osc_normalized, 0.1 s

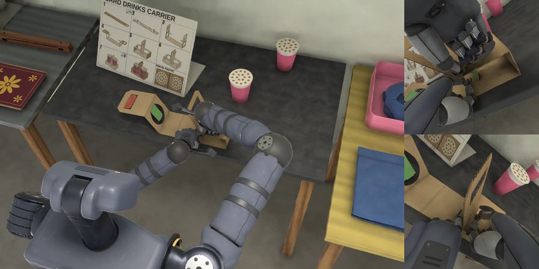R 592 -46 860, -26 5 -96, 97 0 -26, 0, tips 33 78 94, 28 109 121, 5 40 64, -10 37 59, -22 37 54. L 583 3 799, 17 3 -99, -97 -20 -17, 0, tips 33 -78 94, 29 -110 121, 5 -40 64, -10 -38 59, -22 -38 55. Base. Camera -233 -377 2104, 55 23 -81, 33 -94 -4

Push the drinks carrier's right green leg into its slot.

[0.000, 0.000, 0.000, 0.000, 0.000, 0.000, 1.00, 0.000, 0.000, 0.000, 0.000, 0.000, 0.000, 0.000, 0.000, 0.000, 0.000, 0.000, 0.000, 0.000, 0.000, 0.000, 0.000, 0.000, 0.000, 0.000, 0.000, 0.000, 1.00, 0.000, 0.000, 0.000, 0.000, 0.000, 0.000, 0.000, 0.000, 0.000, 0.000, 0.000, 0.000, 0.000, 0.000, 0.000, 0.000, 0.000, 0.000]
